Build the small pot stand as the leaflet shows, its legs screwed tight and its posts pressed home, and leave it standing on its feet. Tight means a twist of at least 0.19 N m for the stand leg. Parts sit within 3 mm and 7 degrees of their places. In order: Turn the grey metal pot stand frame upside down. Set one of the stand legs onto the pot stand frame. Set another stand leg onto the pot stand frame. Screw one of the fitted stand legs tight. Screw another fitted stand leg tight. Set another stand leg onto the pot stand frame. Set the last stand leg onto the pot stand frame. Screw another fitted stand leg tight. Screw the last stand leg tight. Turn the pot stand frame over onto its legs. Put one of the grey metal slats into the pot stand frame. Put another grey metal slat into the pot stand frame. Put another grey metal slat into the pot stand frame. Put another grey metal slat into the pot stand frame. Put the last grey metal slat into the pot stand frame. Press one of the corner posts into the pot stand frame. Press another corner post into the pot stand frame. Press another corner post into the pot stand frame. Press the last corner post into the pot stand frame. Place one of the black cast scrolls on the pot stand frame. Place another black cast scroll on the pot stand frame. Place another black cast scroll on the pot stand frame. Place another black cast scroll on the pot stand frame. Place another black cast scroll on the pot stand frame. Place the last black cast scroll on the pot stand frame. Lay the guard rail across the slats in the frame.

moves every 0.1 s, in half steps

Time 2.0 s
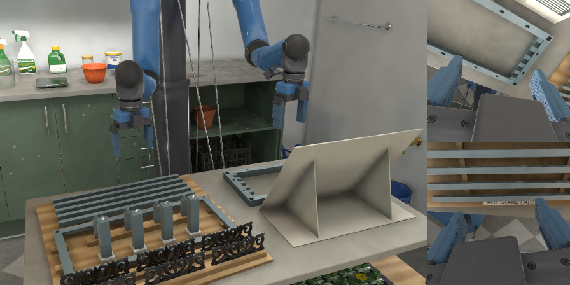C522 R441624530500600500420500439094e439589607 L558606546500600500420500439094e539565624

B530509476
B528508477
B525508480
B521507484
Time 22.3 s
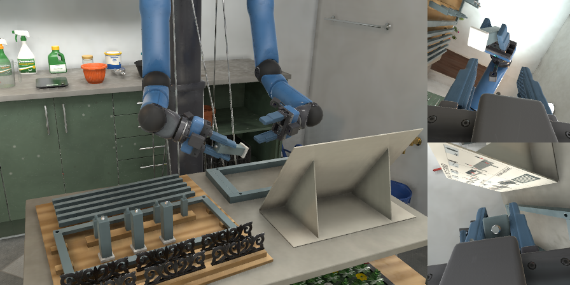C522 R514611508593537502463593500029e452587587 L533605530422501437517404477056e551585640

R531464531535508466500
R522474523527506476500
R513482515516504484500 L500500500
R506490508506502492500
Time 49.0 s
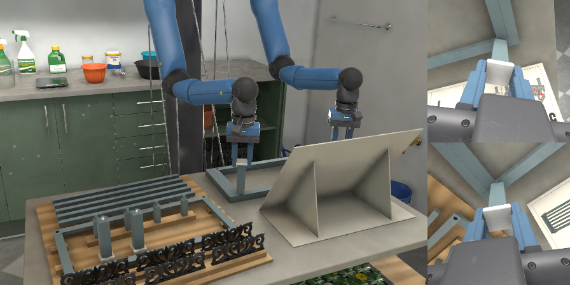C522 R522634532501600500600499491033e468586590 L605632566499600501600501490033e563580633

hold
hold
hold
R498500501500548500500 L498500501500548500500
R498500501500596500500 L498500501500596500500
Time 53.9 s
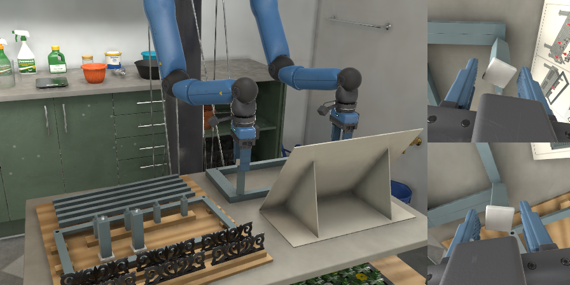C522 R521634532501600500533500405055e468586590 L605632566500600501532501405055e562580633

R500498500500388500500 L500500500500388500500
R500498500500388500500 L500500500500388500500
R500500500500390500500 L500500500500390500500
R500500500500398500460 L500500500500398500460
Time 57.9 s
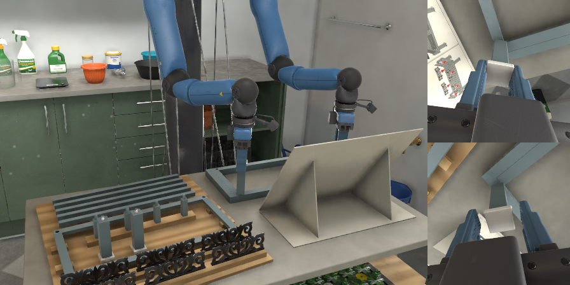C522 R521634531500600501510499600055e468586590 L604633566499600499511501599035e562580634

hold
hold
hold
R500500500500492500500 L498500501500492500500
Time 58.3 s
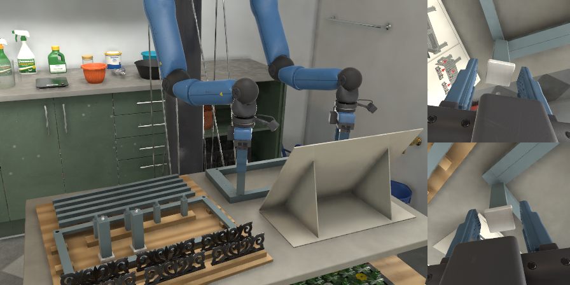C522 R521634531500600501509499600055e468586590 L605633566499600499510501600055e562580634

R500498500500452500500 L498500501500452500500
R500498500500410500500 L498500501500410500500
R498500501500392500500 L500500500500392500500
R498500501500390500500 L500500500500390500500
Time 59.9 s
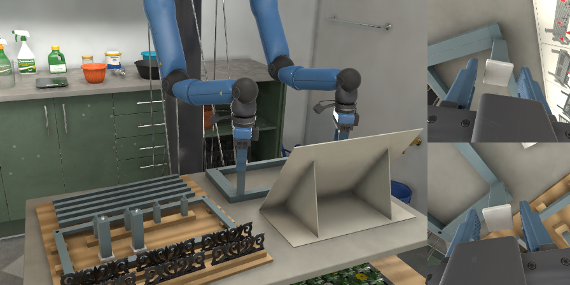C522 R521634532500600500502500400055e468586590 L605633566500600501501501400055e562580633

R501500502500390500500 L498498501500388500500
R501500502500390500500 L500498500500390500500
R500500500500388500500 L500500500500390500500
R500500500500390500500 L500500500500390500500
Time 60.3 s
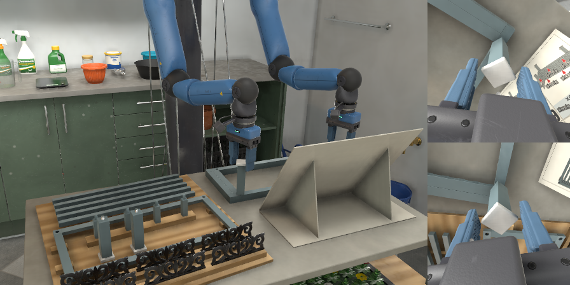C522 R522634532500600500577500436055e468586590 L605633566499600501576501435055e562580633

R500498500500390500500 L500500500500390500500
R500498500499396498460 L500498500500396500460
R500500500499436498460 L500498500500436500460
R498500501500480500460 L500500500500478500460
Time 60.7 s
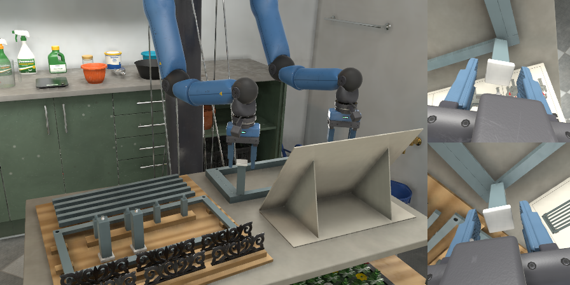C522 R522634532501600500600499490054e468586590 L604633566499600500599501490055e563580633

L500500500
R500500500500500500460 L500500500500500500460
R500500500500500500466 L500500500500502500466
hold
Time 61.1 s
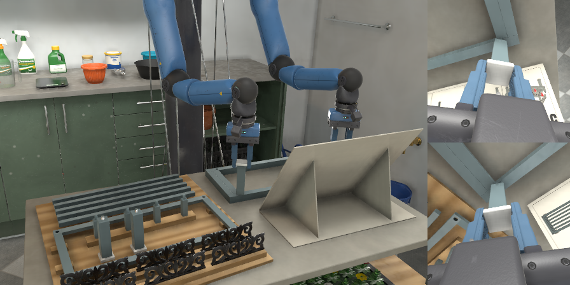C522 R521634532501600500600500490033e468586590 L605633566499600500599501490033e563580633

hold
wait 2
R500500500500548500500 L500500500500546500500
R500500500500596500500 L498500501500594500500
R500500500500610500500 L498500501500610500500
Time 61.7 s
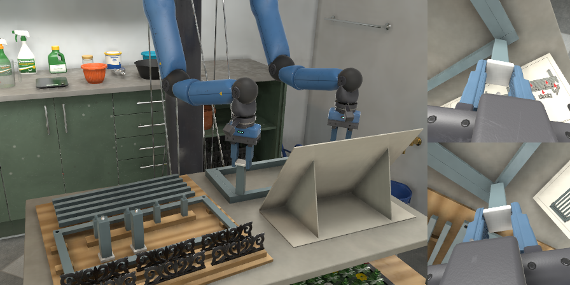C522 R522634532501600500590500456033e468586590 L605633566499600501590501456033e563580633

R500500500500610500500 L498500501500612500500
R500500500500610500500 L501500502500612500500
R500500500500612500500 L501500502500612500500
R500500500500612500500 L501500502500610500500
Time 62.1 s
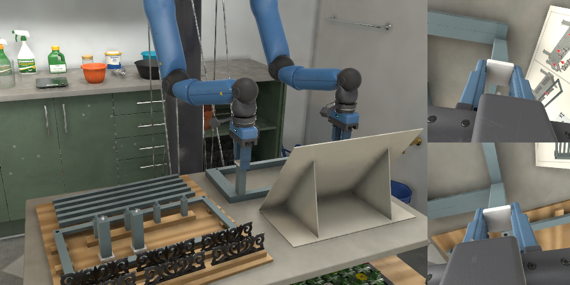C522 R522634532501600500525500403033e468586590 L605633566500600501525501403033e562580633

R500500500500610500500 L500500500500610500500
R500500500500610500500 L502500499500612500500
R500500500500612500500 L502500499500612500500
R502500499500612500500 L502500499500612500500
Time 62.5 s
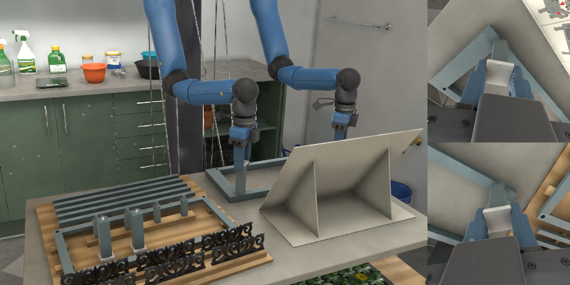C522 R522634532500600499444499417033e468586590 L605633566501600501443501418033e562580633

R502500499500612500500 L502500499500610500500
R500500500500612500500 L502500499500610500500
R502500499500610500500 L502500499500612500500
R502502499500610500500 L502500499500612500500
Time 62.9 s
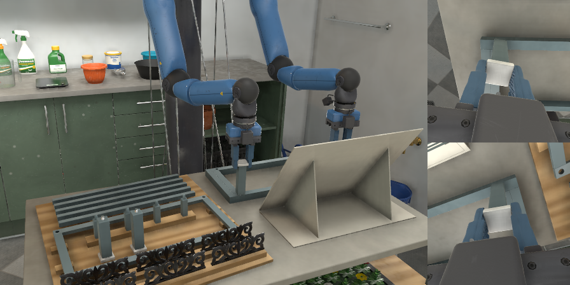C522 R522634531499600500401499488033e468586590 L605633566501600500401501489033e562580634

R502502499500612500500 L502500499500610500500
R500500497500612500500 L502500499500610500500
R500500497500610500500 L500500497500612500500
R500500500500610500500 L500500497500612500500
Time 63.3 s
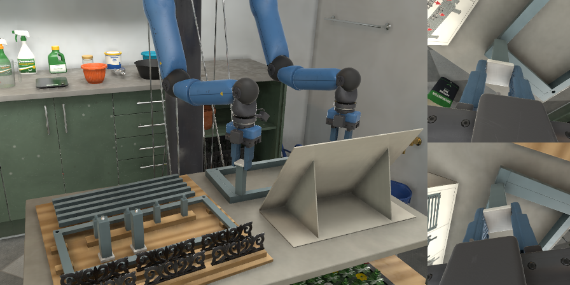C522 R522634531499600500426499567033e468586590 L605633566501600499426501568033e562580634

R500500500500612500500 L499500498500612500500
R500500500500612500500 L499500498500612500500
R500500500500604500522 L499500498500602500522
R500500500500564500500 L499500498500562500500
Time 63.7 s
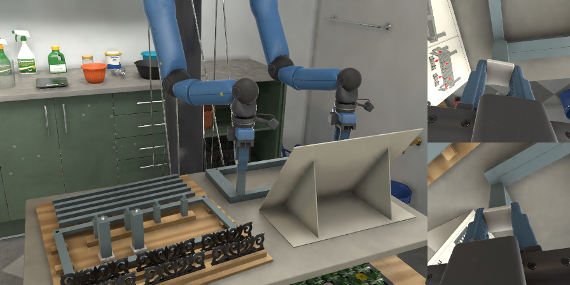C522 R521635531500600501500499600033e468586590 L605633566500600499500501600033e562580634

L499500498500522500500
hold
R498500501500500500500
R498500501
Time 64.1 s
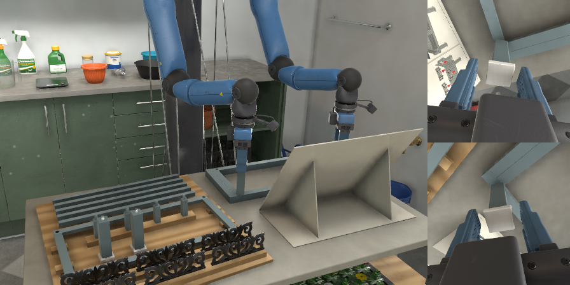C522 R521635531500600501510499600055e468586590 L604633565500600499510501599055e562580634

R500500500500492500500 L501500502500492500500
R500498500500452500500 L501500502500452500500
R500498500500410500500 L501500502500410500500
R500500500500392500500 L498500501500392500500
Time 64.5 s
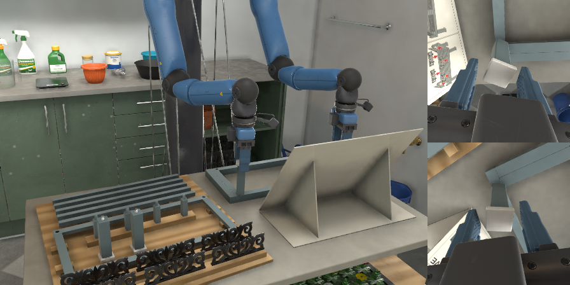C522 R521634531500600500474500597055e468586590 L605633566500600499474501597055e562580634

R500500500500390500500 L500498500500390500500
R500500500500390500500 L500498500500390500500
R500500500500388500500 L500500500500388500500
R500500500500388500500 L498500501500388500500
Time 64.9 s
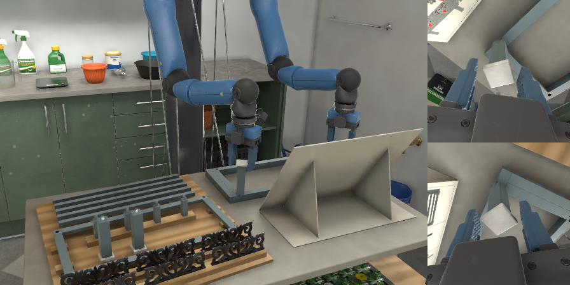C522 R522635531499600500410500544055e468586590 L605633566501600499410501544055e562580634

R500500500500390500500 L500498500500390500500
R500500500500390500500 L500498500500390500500
R501498502500388500500 L500500500500388500500
R500498503500388500500 L498500501500388500500
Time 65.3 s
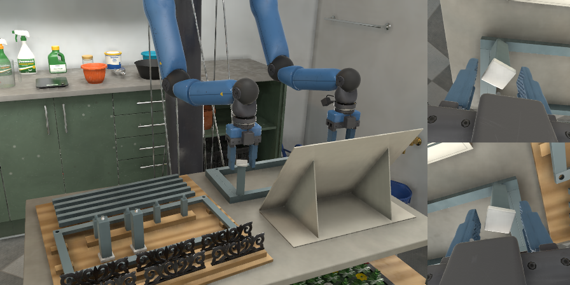C522 R522635531500600499408500460055e468586590 L605633566501600500408501461055e562580634

R498498501500390500500 L498498501500390500500
R500500500500390500500 L498498501500390500500
R500500500500388500500 L500500500500388500500
R500500500500388500500 L500500500500388500500
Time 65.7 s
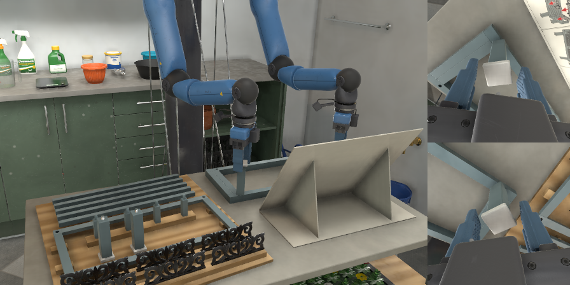C522 R522635532500600500470500405055e468586590 L605633566501600501469502405055e562580633

R500500500500390500500 L500500500498390501500
R500500500500390500500 L498500501498390501500
R498500501500388500500 L500500503500388500500
R498498501500390500500 L500500500500390500500
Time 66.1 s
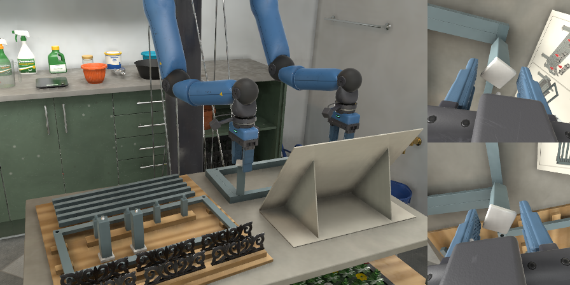C522 R522635532500600500552500415055e468586590 L605633566499600501552501415055e563580633

R500498500500390500500 L499500498500390500500
R500500500499388498500 L499500498500388500500
R498500501499396498460 L500500500500396500460
R498500501500438500460 L500500500500438500460
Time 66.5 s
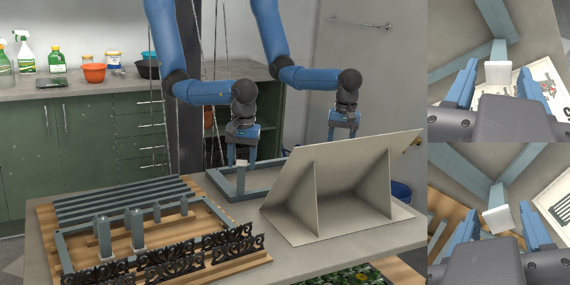C522 R521635532501600500598499481055e468586590 L605633566499600500598501481055e563580633

R500498500498480501460 L500500500500480500460
hold
R500500500500500500460 L500498500500500500460
R500500500500500500466 L498498501500500500462
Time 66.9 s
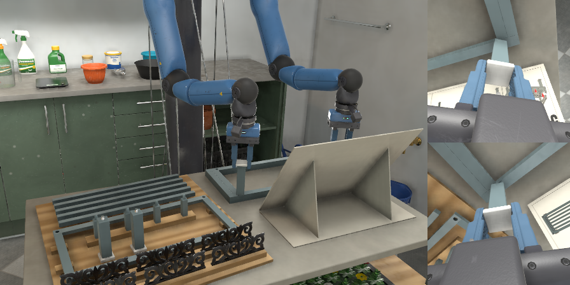C522 R521635532500600500600500490033e468586590 L605633566499600500599501490033e563580633

hold
hold
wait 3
L500498500500548500500
L500498500500596500500
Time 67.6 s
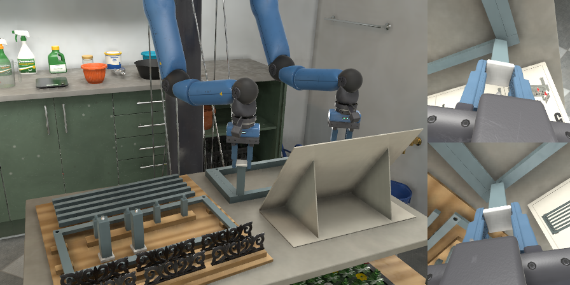C522 R521635532500600500600500490033e468586590 L605633566499600501597501475033e563580633

L501498502500610500500
L501498502500610500500
L501498502500610500500
L501498502500610500500
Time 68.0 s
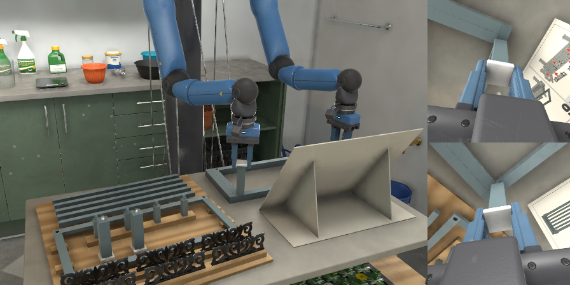C522 R521635532500600500600500490033e468586590 L605633566499600501545501411033e562580633

L501498502500610500500
L501498502500612500500
L503498500500612500500
L503498500500610500500
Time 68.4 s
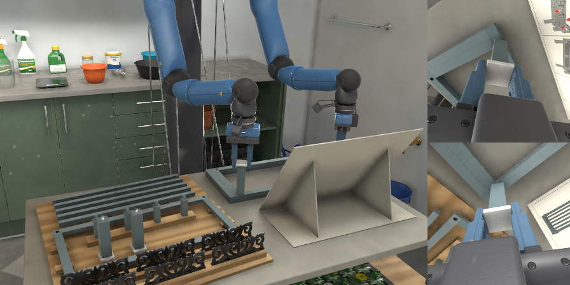C522 R521635532500600500600500490033e468586590 L605633566501600501462501407033e562580633

L503498500500610500500
L502498499500612500500
L502498499500612500500
L502498499500610500500
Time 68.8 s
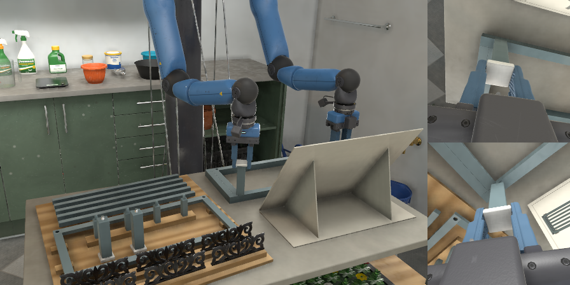C522 R521635532500600500600500490033e468586590 L605634566501600500405501468033e562580634

L502498499500610500500
L502498499500612500500
L502498499500612500500
L500498497500612500500
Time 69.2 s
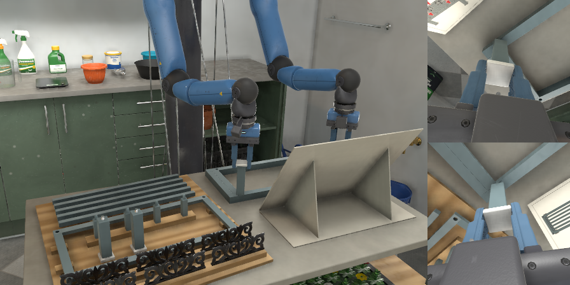C522 R521635532500600500600500490033e468586590 L605634566501600499414501551033e562581634

L500498497500610500500
L499498498500610500500
L499498498500612500500
L500498500500604500522
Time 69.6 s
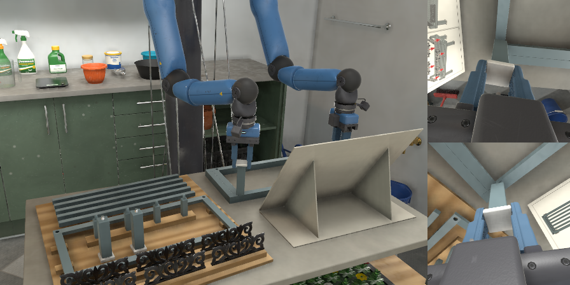C522 R521635532500600500600500490033e468586590 L605634566500600499482501598033e562580634

L500498500500564500500
L500498500500522500500
hold
hold
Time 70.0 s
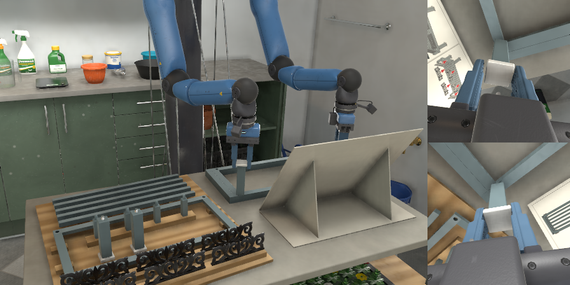C522 R521635532500600500600500490033e468586590 L605633566500600498510502599047e562580634

hold
L498500501500492500500
L498500501500456500500
L500500500500418500500
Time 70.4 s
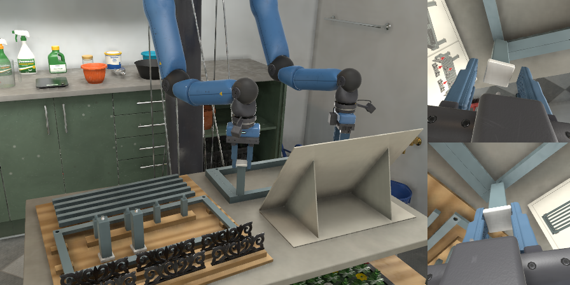C522 R521635532500600500600500490033e468586590 L605633566500600498495502600055e562580634

L500500500500402500500
L500500500500400500500
L500498500500398500500
L500498500501398502500
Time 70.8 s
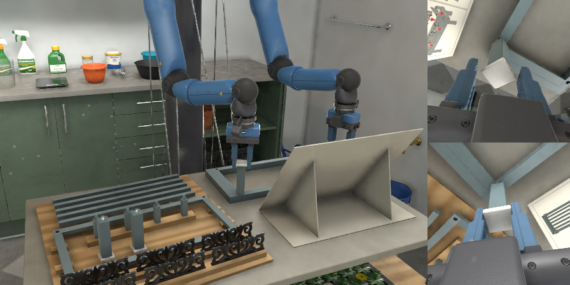C522 R521635532500600500600500490033e468586590 L605633566501600499427502568055e562580634

L500500500501398502500
L498500501500406500460
L498500501500442500460
L500500500500480500460
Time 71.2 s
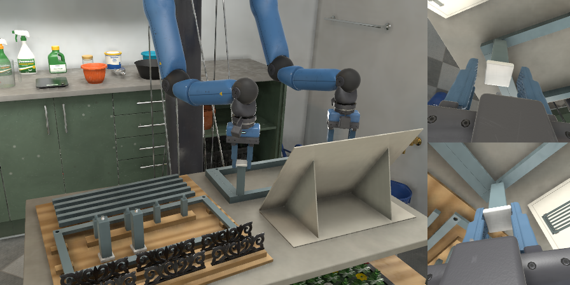C522 R521635532500600500600500490033e468586590 L605633566501600500401501511055e562580634

hold
L500498500500500500460
L501498502500500500490
L501498502500500500490
L501498502500500500490
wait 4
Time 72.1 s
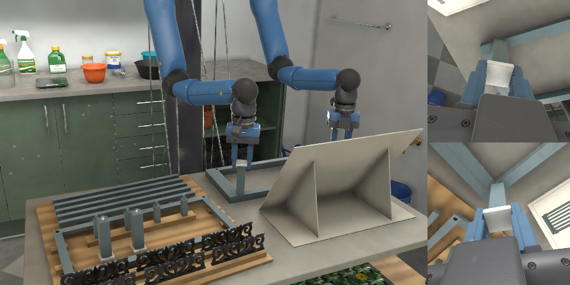C522 R521635532500600500600500490033e468586590 L605633566501600500400501510033e562580634

R500500500500542500500
R500500500500584500500
R500500500500598500500
R500500500500598500500
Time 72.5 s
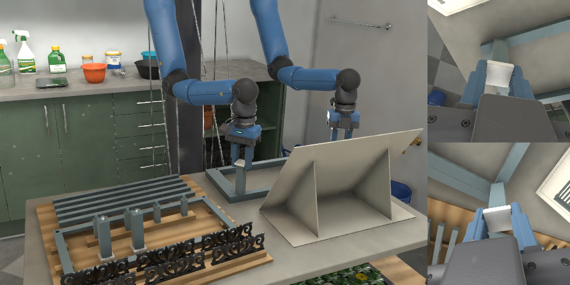C522 R522635532500600500582500443033e468586590 L605633566501600500400501510033e562580634

R499500498500598500500
R499502498500598500500
R499502498500600500500
R500502500500600500500
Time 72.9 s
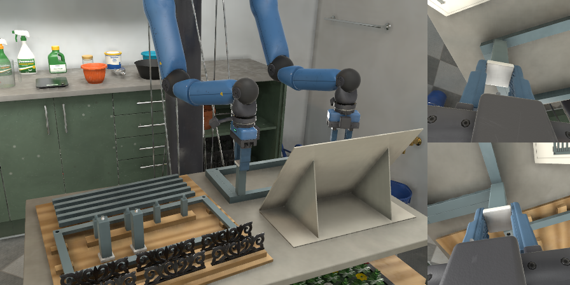C522 R522635532500600500520500402033e468586590 L605633566501600500400501510033e562580634

R500502500500598500500
R500502500500598500500
R500502500500598500500
R500502500499598498500
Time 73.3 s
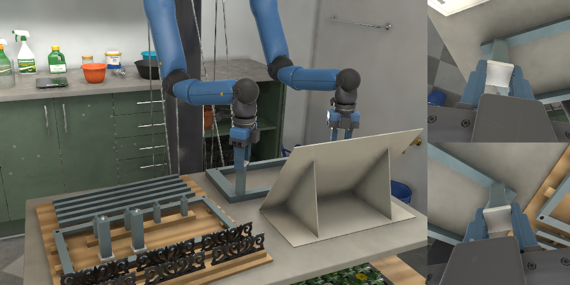C522 R522635532500600500447500415033e468586590 L605633566501600500400501510033e562580634

R500502500499600498500
R500502500500600500500
R500502500500598500500
R500502500500598500500 L501500502500506500500
